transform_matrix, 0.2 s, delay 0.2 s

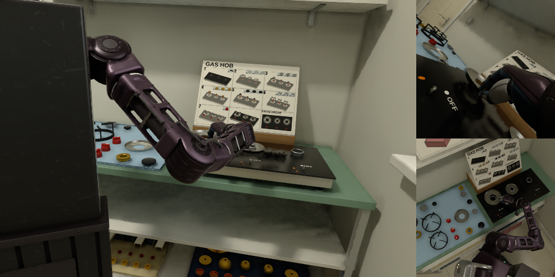R 196 -501 92, 59 1 -81, 80 6 59, 0, tips 14 36 104, 20 46 106, 5 45 104, -8 36 47, -18 35 43. Base. Camera -638 -135 417, 87 -37 -33, -37 -93 6
matrix: -0.055 0.804 0.592 0.196 0.998 0.063 0.008 -0.501 -0.031 0.591 -0.806 0.092; gripper: 0.000; thumb: 0.014 0.036 0.104; index: 0.020 0.046 0.106; middle: 0.005 0.045 0.104; ring: -0.008 0.036 0.047; little: -0.018 0.035 0.043
base: 0.000 0.000 0.000

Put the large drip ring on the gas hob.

matrix: -0.043 0.816 0.576 0.195 0.998 0.061 -0.012 -0.495 -0.045 0.575 -0.817 0.089; thumb: 0.014 0.072 0.079; index: 0.014 0.022 0.092; middle: 0.003 0.024 0.088; ring: -0.008 0.035 0.048; little: -0.018 0.035 0.042
